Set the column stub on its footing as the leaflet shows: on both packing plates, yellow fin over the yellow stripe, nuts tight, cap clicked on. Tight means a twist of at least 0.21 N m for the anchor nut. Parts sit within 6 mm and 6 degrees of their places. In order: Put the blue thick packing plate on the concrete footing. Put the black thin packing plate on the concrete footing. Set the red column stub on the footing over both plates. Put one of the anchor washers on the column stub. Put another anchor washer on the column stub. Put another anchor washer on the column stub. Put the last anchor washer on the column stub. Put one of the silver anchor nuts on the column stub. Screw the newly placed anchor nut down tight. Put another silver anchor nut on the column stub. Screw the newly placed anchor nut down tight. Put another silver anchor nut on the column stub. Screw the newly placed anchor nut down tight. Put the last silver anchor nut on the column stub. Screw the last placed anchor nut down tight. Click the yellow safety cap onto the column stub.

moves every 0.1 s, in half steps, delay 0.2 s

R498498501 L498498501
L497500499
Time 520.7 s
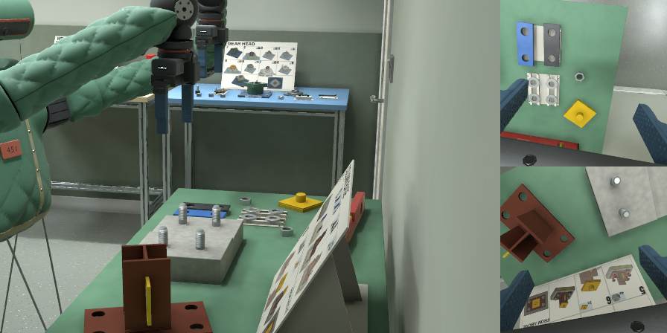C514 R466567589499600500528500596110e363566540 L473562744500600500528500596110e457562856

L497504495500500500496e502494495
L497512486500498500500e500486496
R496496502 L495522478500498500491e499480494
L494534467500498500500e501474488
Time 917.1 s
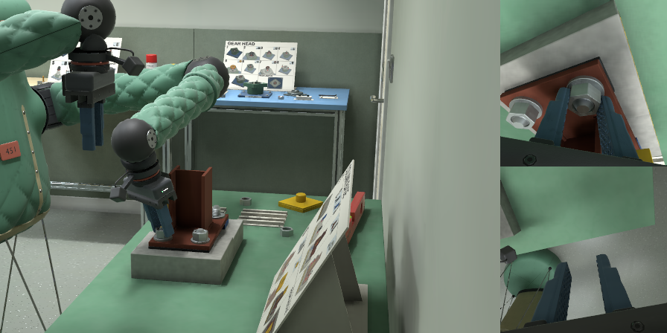C514 R434569555501600500486500401028e320561531 L457630617524595520434501575029e470560729

L495498503500540500500
L495498503500540500500
L493498504501540502500
L493498504501540502500
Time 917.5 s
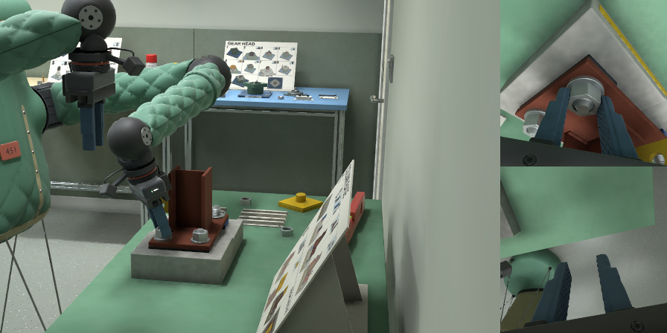C514 R434569555501600500486500401028e320561531 L457630617529595512458501591029e471560732

L493498504501538502500
L493498504501524502500
hold
hold
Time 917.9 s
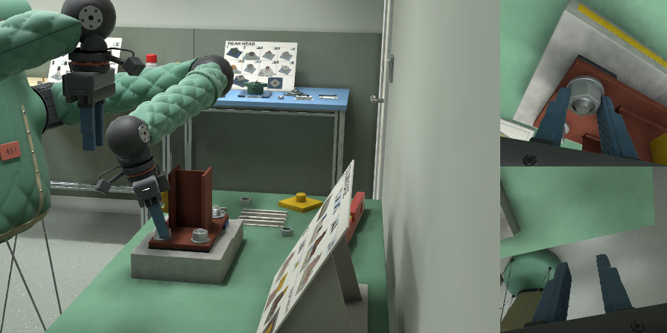C514 R434569555501600500486500401028e320561531 L456630616531595504485501599029e472560736

L499496503500500500500
hold
hold
hold
L497496504500500500515
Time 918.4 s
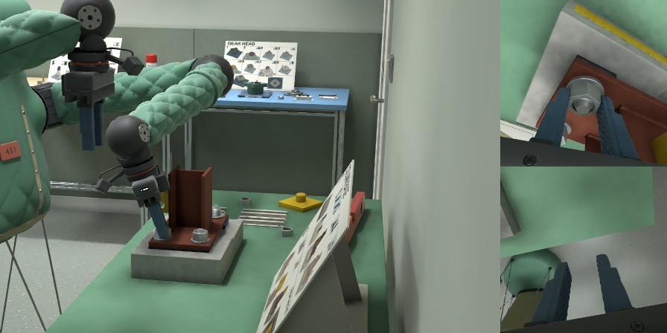C514 R434569555501600500486500401028e319561531 L456630616532595504487501599029e472560736

L497496504500500500513
hold
hold
L498498501500498500500
L496498502501486502500
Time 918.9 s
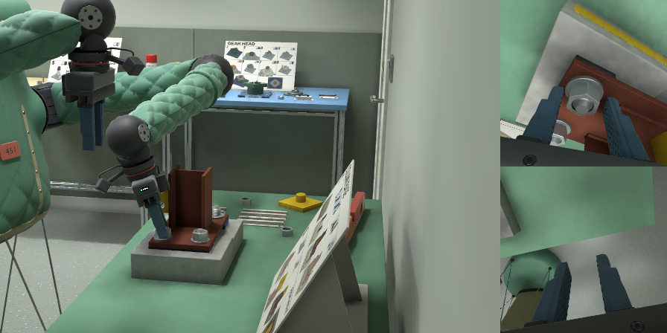C514 R434569555501600500486500401028e320561531 L456630617532595504487501599042e472560736

L496498505501472502500
L496498505500462500500
L497498504500460500500
L496496502500460500500
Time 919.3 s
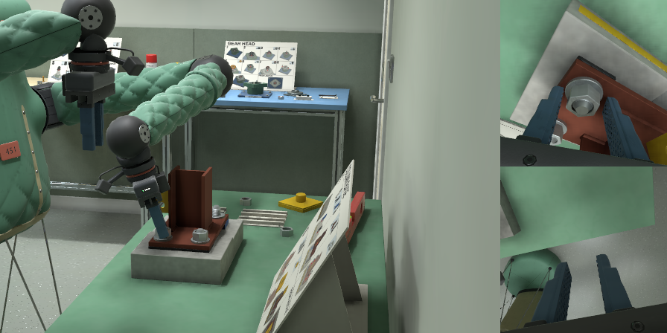C514 R434569555501600500486500401028e320561531 L456630617530595507477500597042e472560735

L499496503500460500500
L499496503499460498500
L499498503499460498500
L496498502498462501500
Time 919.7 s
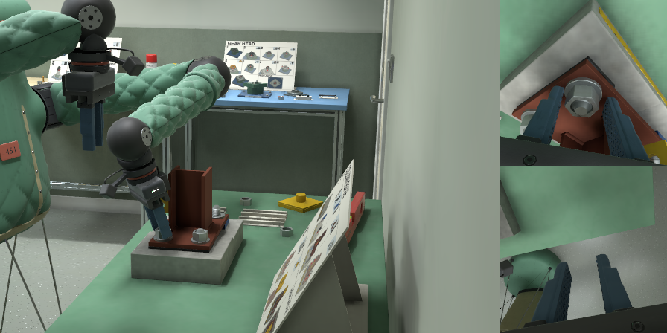C514 R434569555501600500486500401028e320561531 L456630617527595516449500586042e471561731

L497498504498460501500
L497496504500460500500
L497496504500460500500
L499496503500460500500
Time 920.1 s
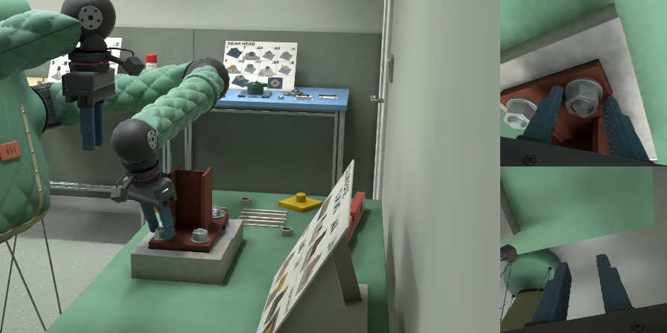C514 R434569555501600500486500401028e320561531 L456630617520595523423501564042e470562728

L500498504500460500500
L497498504500460500500e488488481
L497496504500460500500e484470481
L498494501500462500500
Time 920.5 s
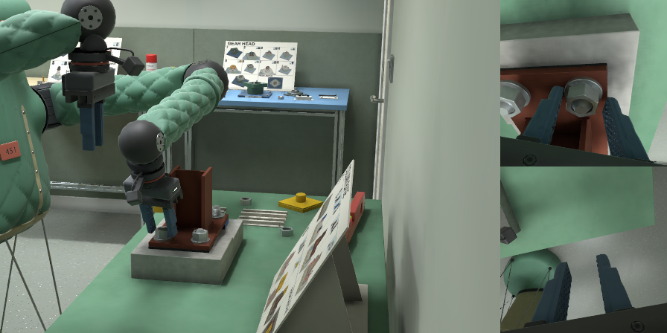C514 R434569555501600500486500401028e320561531 L456630617513595528409500542042e469563727

L499496503498462501500
L499498503498460501500
L499496503500460500500
L498496501500460500500
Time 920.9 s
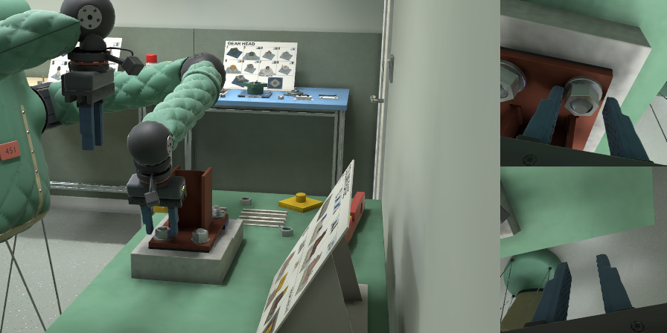C514 R434569555501600500486500401028e320561531 L456630617504595530401500514042e468558726

L496496502500460500500
L497496504500460500500
L497496504499462498500
L499496503497460499500
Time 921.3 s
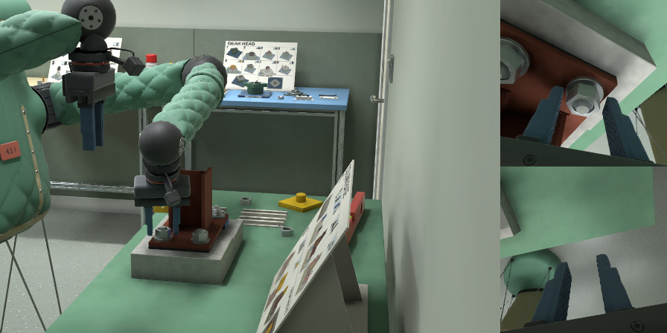C514 R434569555501600500486500401028e320561531 L456630617495595530401500483042e468559726

L499496503498460501500
L500498504500462500500e501508497
L499498503500462500500
L496496502500474500500
